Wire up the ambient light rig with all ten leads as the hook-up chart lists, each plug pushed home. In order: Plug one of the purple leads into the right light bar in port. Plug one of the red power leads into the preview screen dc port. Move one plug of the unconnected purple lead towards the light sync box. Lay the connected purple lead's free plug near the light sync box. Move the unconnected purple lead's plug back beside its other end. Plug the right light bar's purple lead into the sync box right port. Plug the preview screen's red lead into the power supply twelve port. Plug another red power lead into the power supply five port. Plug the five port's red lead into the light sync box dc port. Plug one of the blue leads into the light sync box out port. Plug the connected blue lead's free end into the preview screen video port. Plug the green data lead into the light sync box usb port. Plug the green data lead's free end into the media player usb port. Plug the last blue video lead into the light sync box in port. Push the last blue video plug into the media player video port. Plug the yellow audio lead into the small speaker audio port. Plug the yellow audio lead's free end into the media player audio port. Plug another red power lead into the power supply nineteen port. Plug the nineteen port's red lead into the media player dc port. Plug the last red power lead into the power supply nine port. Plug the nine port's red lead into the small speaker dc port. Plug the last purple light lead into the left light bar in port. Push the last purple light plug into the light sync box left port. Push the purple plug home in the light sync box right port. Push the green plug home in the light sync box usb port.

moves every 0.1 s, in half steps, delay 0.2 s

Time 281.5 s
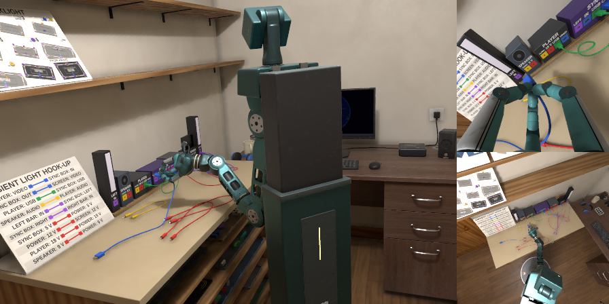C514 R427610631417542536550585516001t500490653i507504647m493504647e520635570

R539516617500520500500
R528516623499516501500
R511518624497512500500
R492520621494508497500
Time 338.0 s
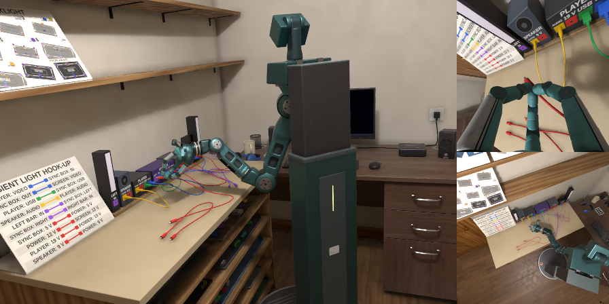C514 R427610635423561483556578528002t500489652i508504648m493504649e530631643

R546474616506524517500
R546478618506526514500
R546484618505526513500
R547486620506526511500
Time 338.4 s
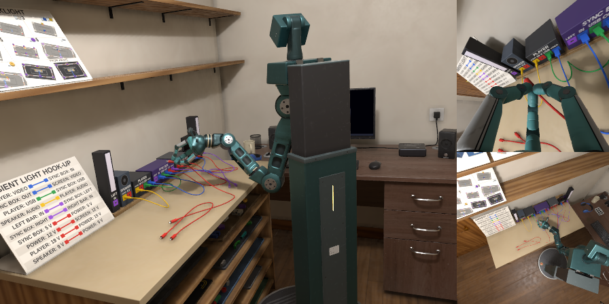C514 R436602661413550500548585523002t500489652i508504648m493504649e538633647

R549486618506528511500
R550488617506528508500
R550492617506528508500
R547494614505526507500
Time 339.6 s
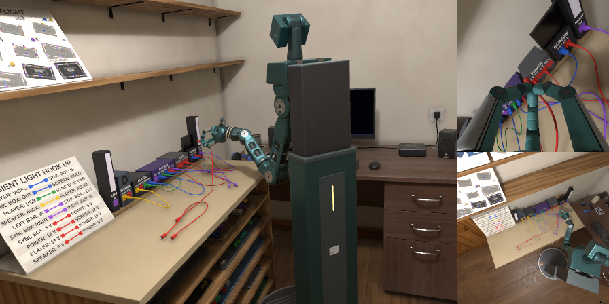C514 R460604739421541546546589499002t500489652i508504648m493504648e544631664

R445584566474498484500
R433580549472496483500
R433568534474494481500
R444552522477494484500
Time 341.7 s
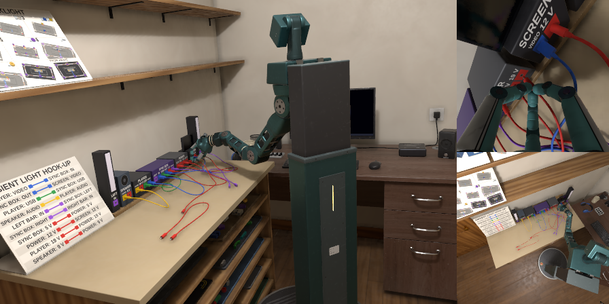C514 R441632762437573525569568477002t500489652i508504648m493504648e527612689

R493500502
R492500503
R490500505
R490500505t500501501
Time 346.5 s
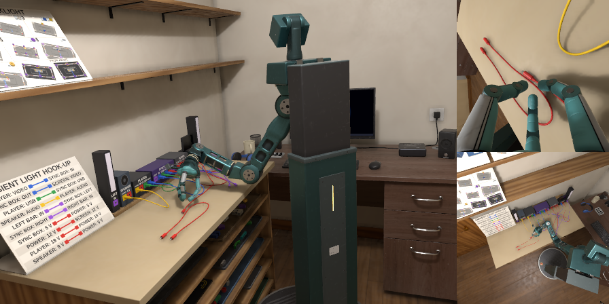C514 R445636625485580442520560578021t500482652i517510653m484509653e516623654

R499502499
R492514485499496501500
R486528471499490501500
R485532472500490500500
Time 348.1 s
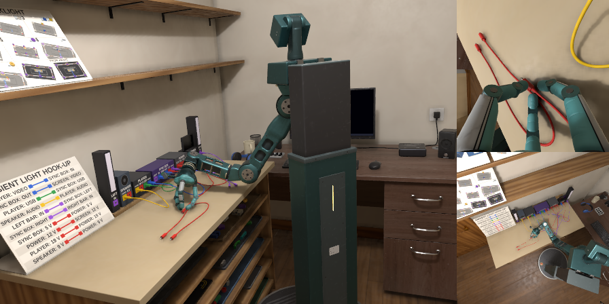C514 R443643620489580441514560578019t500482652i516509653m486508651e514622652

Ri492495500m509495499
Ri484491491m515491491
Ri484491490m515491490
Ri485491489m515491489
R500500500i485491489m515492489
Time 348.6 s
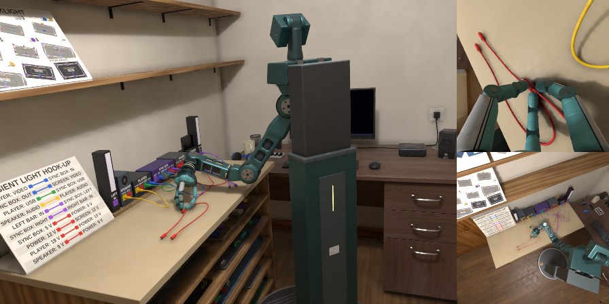C514 R443643619489580441514560579009t500482652i509505652m492505650e514622651

hold
hold
hold
hold
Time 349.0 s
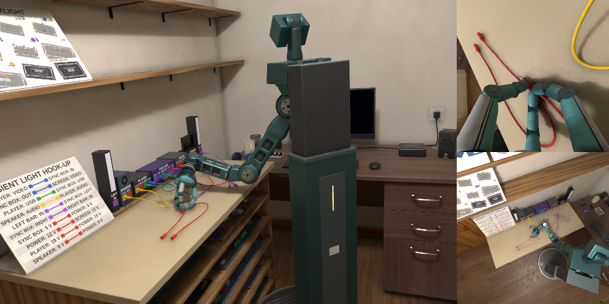C514 R442644619489580441514560578006t500482652i507504649m493504648e514622651

hold
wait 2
R500500503
hold
hold
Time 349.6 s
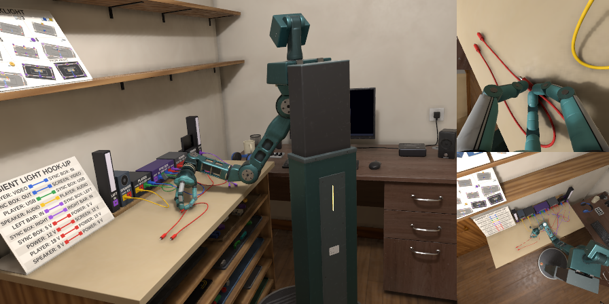C514 R442644619488580441514560578006t500482652i507504649m493504648e514622651

hold
R500490500
R501478499
R507454495
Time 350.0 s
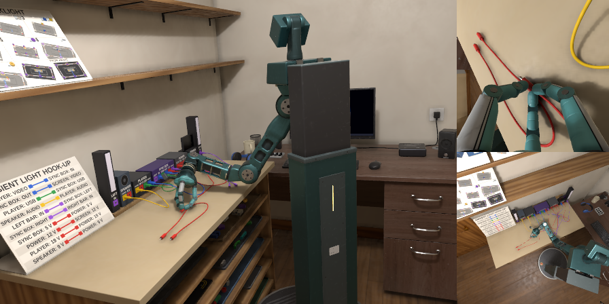C514 R442644620489580441514560578006t500482652i507504649m493504648e514622651

R511438494
R510454495
hold
hold
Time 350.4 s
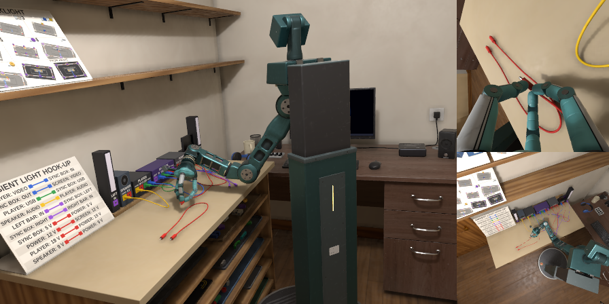C514 R444633619488580441514560579006t500482652i507504649m493504648e513621652

hold
hold
Rt500508500i490494493m510494494
Ri485492489m515492489
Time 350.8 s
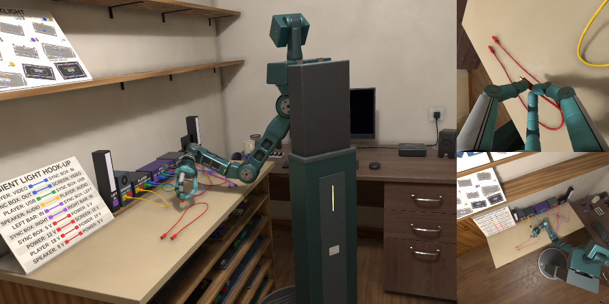C514 R444633619489580441514560578006t500482652i507504649m493504648e513621652

Rt500509500
Rt500510499
Rt500512498
Rt500512496
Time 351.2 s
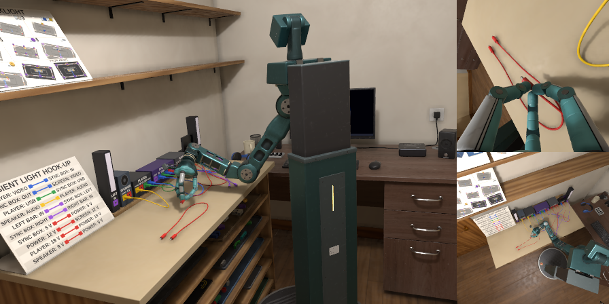C514 R444633619489580441514560578002t500488654i507504649m493504648e513621652

Rt500511494
hold
hold
hold
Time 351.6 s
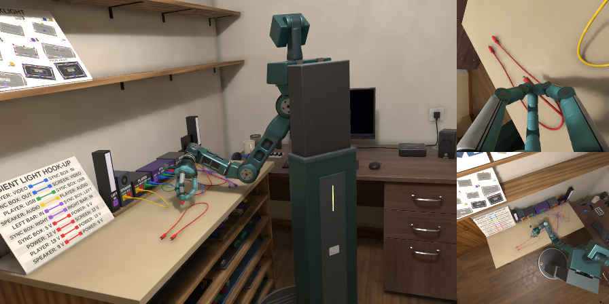C514 R444633619489580441514560578000t500492653i507504649m493504649e513621652

R510468501502502521500
R519438503505506542500
R521436506496514548500
R517446508485522543500
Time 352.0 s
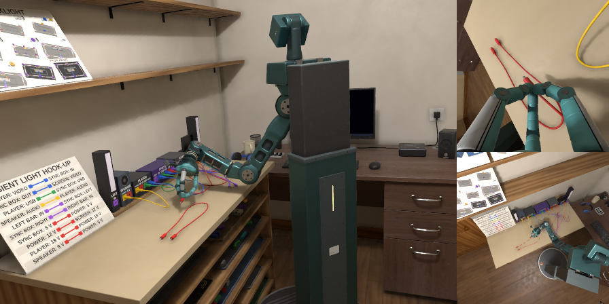C514 R445628619479579442509561579000t500492653i507504649m493504649e515622651

R510454512476526538500
R505458518473528535500
R500466524469530531500
R494472530466532528500
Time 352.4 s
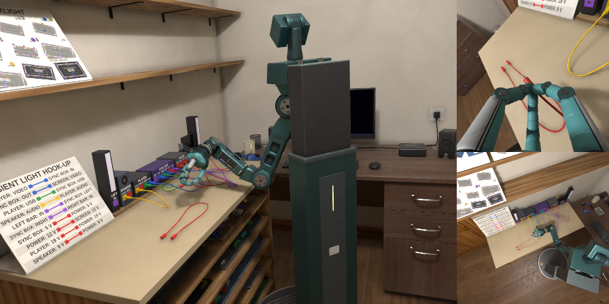C514 R447616621447560441501571571000t500492653i507504649m493504649e528629650

R490478534466536523500
R486484536465538520500
R480488536465538517500
R477492536465540514500
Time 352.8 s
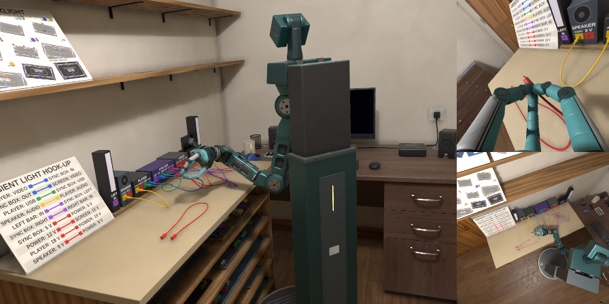C514 R445609628423534446502586551000t500492653i507504649m493504649e543634647

R475498539469542510500
R471502541470542505500
R465504541475542501500
R458510540476544497500
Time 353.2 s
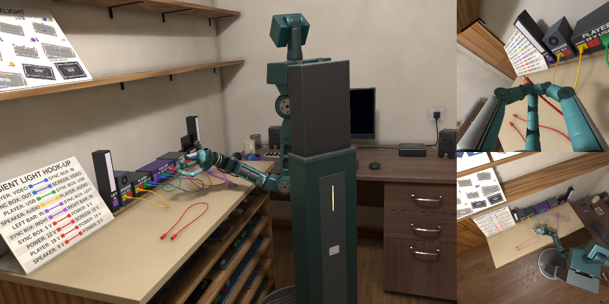C514 R439607637407515466505596528000t500492653i507504649m493504649e553636642

R453514539477544490500
R451520536481542482500
R448522533483542477500
R445526531483542471500
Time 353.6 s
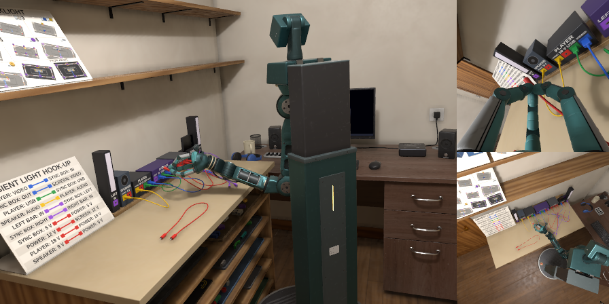C514 R430610647402516494516599507000t500492653i507504649m493504649e553636641

R442528528484538464500
R440534524484536458500
R437544521490528455500
R436548522493522458500
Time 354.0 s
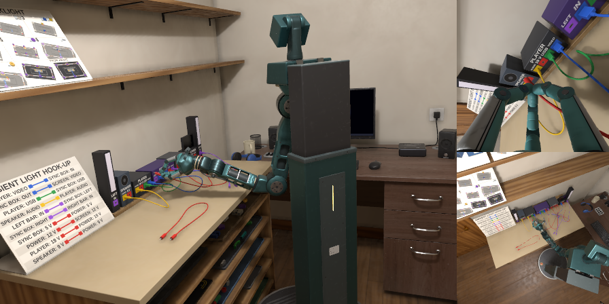C514 R418617654410540518538592487000t500493653i507504649m493504649e541634640

R437550524496514463500
R446546523499506475500
R468528517501502487500
hold
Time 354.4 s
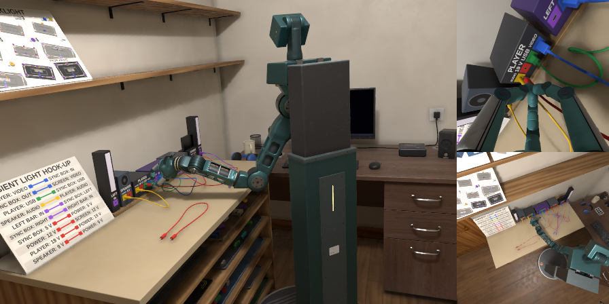C514 R405629659429565527560576476000t500493652i507504649m493504649e521627639

hold
hold
hold
R499502501
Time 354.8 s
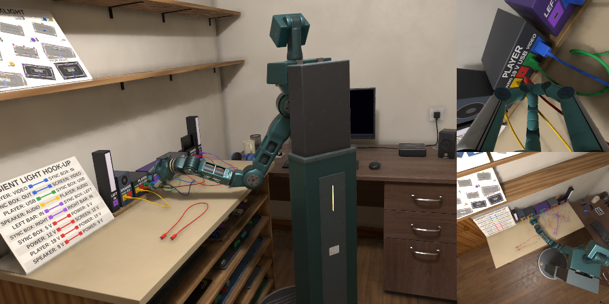C514 R403631660431567528563574476000t500493652i507504649m493504649e517624640

R497504506500498503500
R496504507502498504500
R493504507502500504500
R490500505
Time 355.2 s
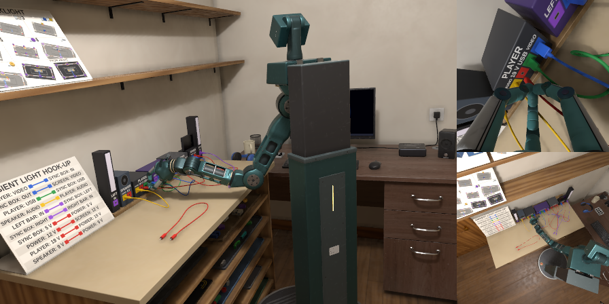C514 R402632661430566528562575477000t500493652i507504649m493504649e517624640

R489500503
R490500505
R490500505
R490500505
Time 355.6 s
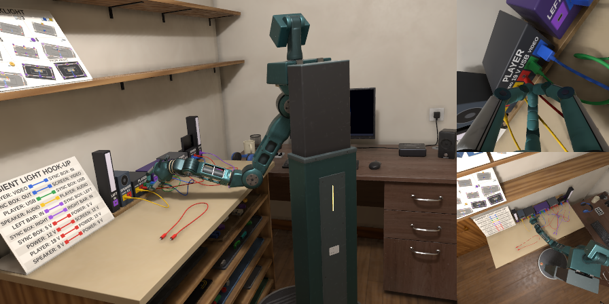C514 R400632662429565528561576477000t500493652i507504649m493504649e516624640

R487502505
R485502508
R485500508
R485500508t500495501
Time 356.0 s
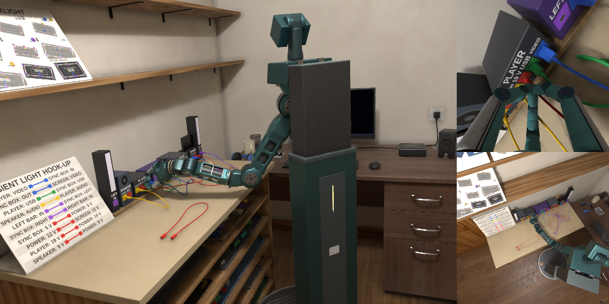C514 R399632662429565528561576477000t500493652i507504649m493504649e514623641

R486502506t500492501
R486500506t500489501
R485500508
R485500508t500501500
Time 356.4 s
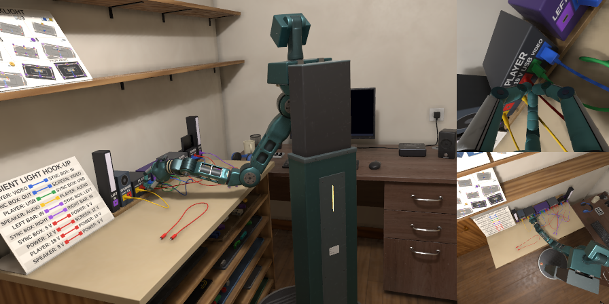C514 R398632663430565528561576477002t500488653i507504649m493504648e513622641

Rt500506499
R485498508
R494502503500500500500
hold
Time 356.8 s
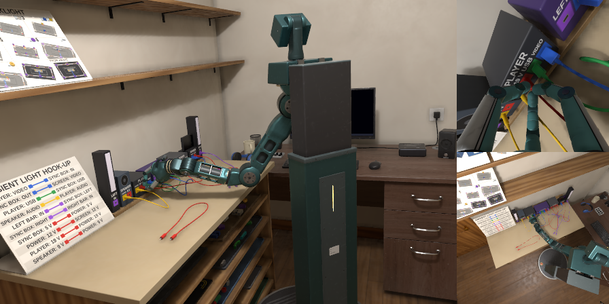C514 R398632663430566528561576477003t500487653i507504648m493504648e513622641

hold
hold
hold
hold
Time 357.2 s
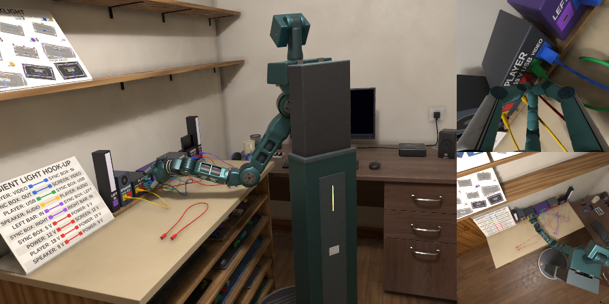C514 R398632663430566528562575477002t500489652i507504648m493504648e513622641

R496500504500500503500t500492500i511506505m490506505
R496498504i513507505m488507505
Ri514508506m486508506
Ri512507504m489506504
R506498500m492505503
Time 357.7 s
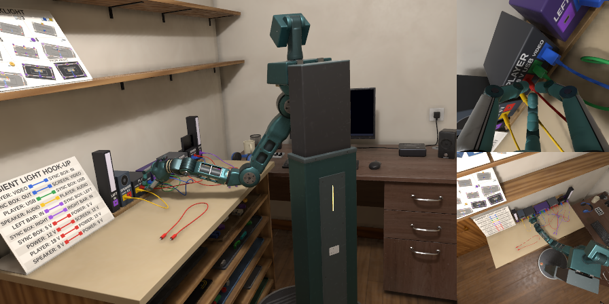C514 R397632663429565528561576477016t500482652i514508651m486508651e513622641

R514488497
R532466483502496510500
R557432465504490531500i503502501
R572420452505482545500i497498499m503498499
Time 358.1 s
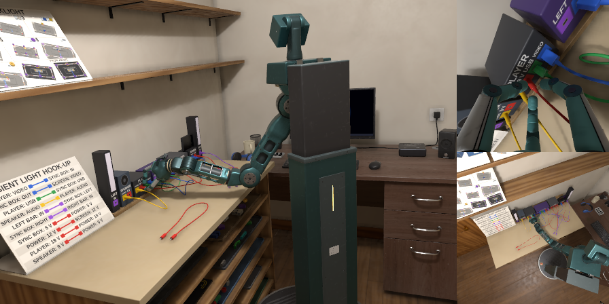C514 R399630663429564528560577477028t500481652i521512654m479512654e514623641

R571442440507474545500i494497498m506497498
R567464436510468539500
R565482421514456535500i496498499
R568492402520442529500m502499499
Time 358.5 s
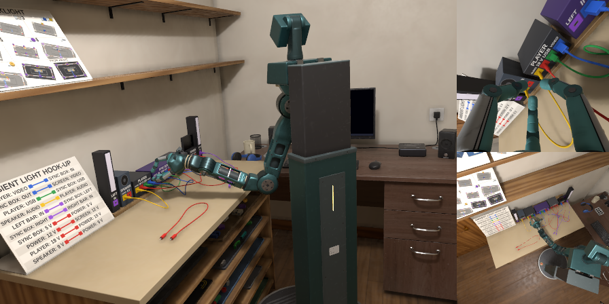C514 R413616651410539518538592489025t500481652i519511653m481511654e531631640

R564498398522438520500
R551506406522440509500
R539512413523442499500
R529518407528438490500
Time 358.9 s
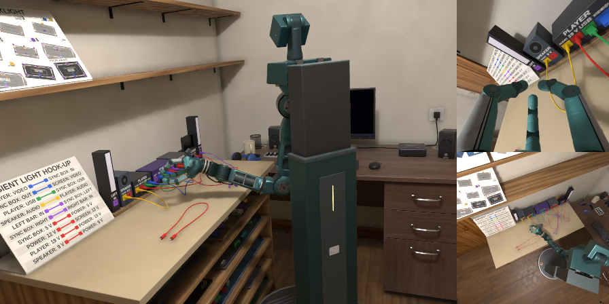C514 R427613631404522484519597514021t500481652i516509653m484510652e548635640

R523522396533432482500
R520530390538432470500
R515536389541436462500
R507544389541442453500
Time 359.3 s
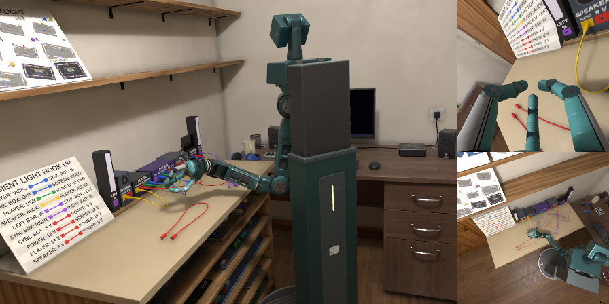C514 R433617609422537449515590542021t500481652i516509653m484509652e545635641

R498552390540448447500
R491554394530458449500
R486552403517470458500
R490536437507484474500
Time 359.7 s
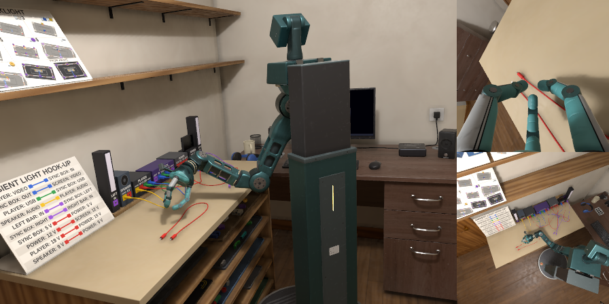C514 R436628585464573441518567572021t500481652i516509653m484509652e522627637

R496514475
hold
hold
R495516476499498499500
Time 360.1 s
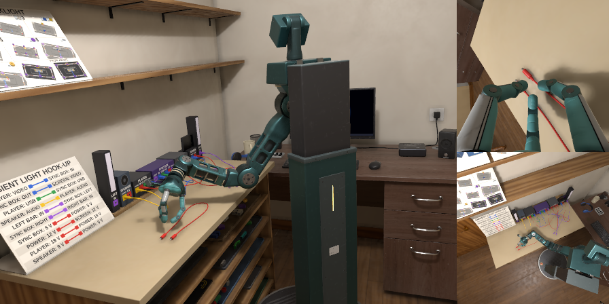C514 R434635574483580443520560577021t500481652i516509653m484509652e510620631

R490534452
R491538454500498497500
R493532472499498499500
R497522489
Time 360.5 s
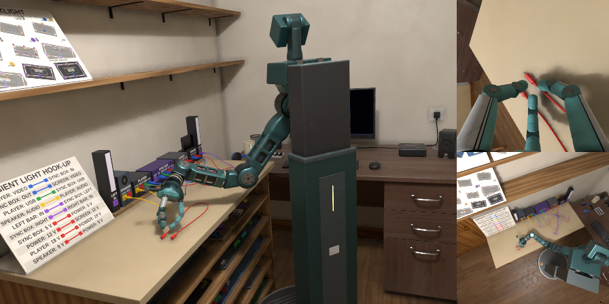C514 R433640567484580442520560577021t500481652i516509653m484509652e509619629

R500514497
hold
hold
Ri492495499m508495500
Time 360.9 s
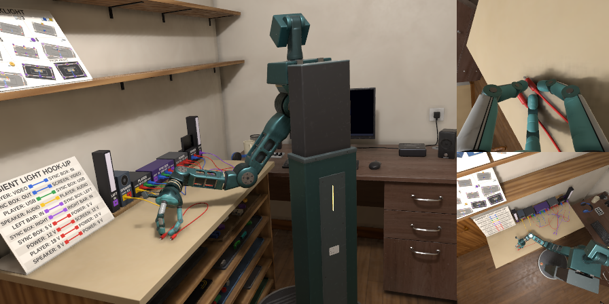C514 R432643565484579441520561577020t500481652i515509652m484509652e508618627

Ri485491491m515491492
Ri487492492m513492492
Ri490495493m509495493
Ri493496495m507496495
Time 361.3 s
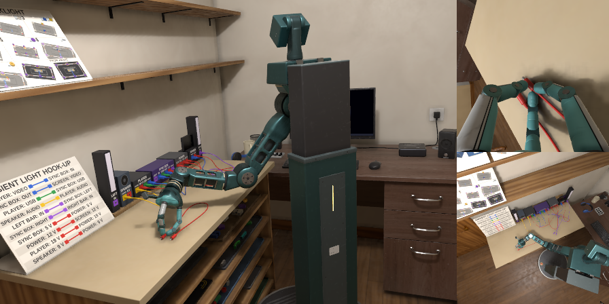C514 R432644565485580441520561577009t500481652i508505650m491505650e508618627

Ri493496496
hold
hold
Rm507496496
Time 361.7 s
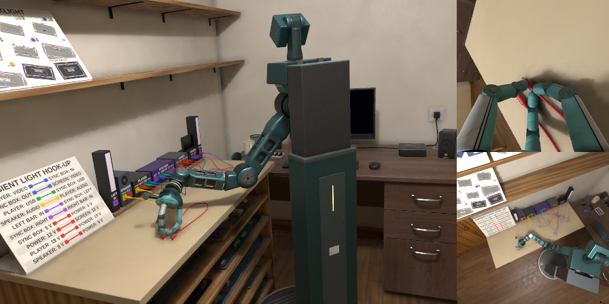C514 R433644565485580441520561577009t500481652i508505649m491505649e509618627

hold
hold
R500490500
R500476500
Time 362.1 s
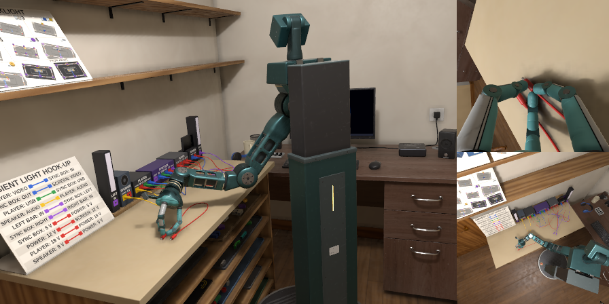C514 R433644565485580441520561577009t500481652i508505649m491505649e509618627

R500454500
R500440500
R499456499
hold
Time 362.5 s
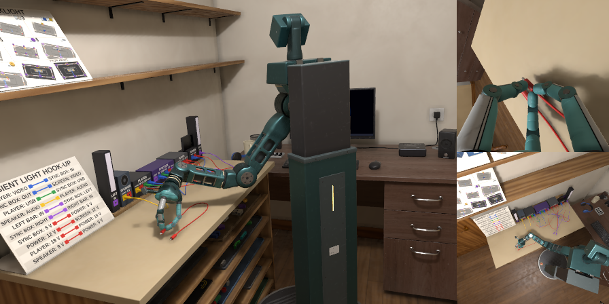C514 R433637565485579441520561577009t500481652i508505649m491505649e508617627

R500498500
hold
Rt500509500i490494495m511494494
Ri485492489m515491489
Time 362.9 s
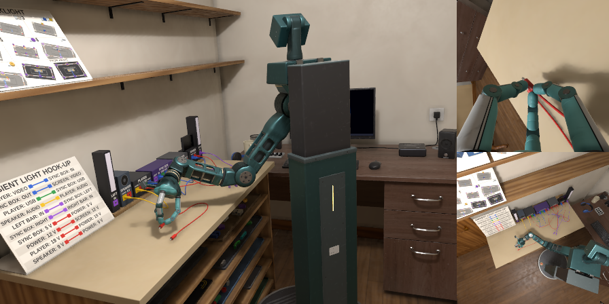C514 R432633565485580441520561577009t500481652i508505649m491505649e507616627

hold
Rt500505500m513493490
Rt500506499
Rt500507498
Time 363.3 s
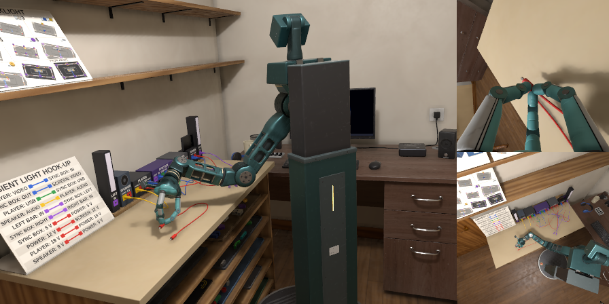C514 R432633565485580441520561577003t500488653i507504649m493504649e507616627

Rt500508497
hold
hold
hold
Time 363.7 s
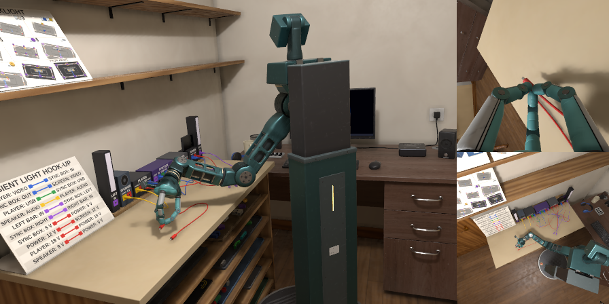C514 R432633565485580441520561577002t500490653i507504649m493504649e507616627

R501458531497508519500
R504416564493518537500
R509402585492524541500
R512408590490526537500
